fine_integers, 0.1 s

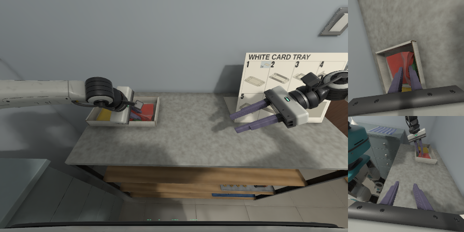R 416 -227 1010, 1 79 -61, 100 -1 -1, 50. L 527 170 931, 47 -10 -88, -87 9 -48, 20. Base. Head 0 49. Camera 148 0 1351, 66 0 -75, 0 -100 0
41647,-22657,100975,-16905,-16606,-8193,4971,52709,16953,93075,-18532,20795,-5755,2040,0,0,0,-5,8484

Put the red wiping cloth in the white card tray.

41651,-22657,100976,-16922,-16625,-8176,4971,52530,16907,93663,-18634,20888,-5631,2357,-27,0,0,-11,8482
